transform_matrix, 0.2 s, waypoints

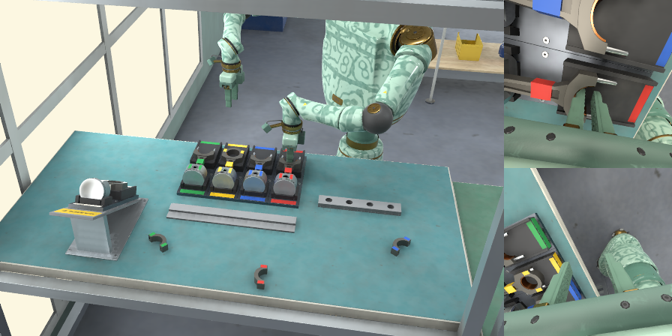R 480 -193 161, -1 0 -100, -77 -64 0, 50. L 422 108 53, -1 0 -100, -65 -76 1, 11. Base. Camera 1380 1443 1152, -43 -70 -57, -86 51 1
right matrix: 0.640 -0.768 -0.005 0.480 -0.768 -0.640 0.001 -0.193 -0.004 0.003 -1.000 0.161; gripper: 0.050
left matrix: 0.763 -0.646 -0.006 0.422 -0.646 -0.763 -0.004 0.108 -0.002 0.007 -1.000 0.053; gripper: 0.011
base: 0.000 0.000 0.000

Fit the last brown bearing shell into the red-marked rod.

right matrix: 0.641 -0.768 0.002 0.480 -0.768 -0.641 0.002 -0.193 0.000 -0.003 -1.000 0.160
left matrix: 0.763 -0.646 -0.005 0.421 -0.646 -0.763 -0.003 0.106 -0.002 0.006 -1.000 0.054
base: -0.001 0.000 -0.001
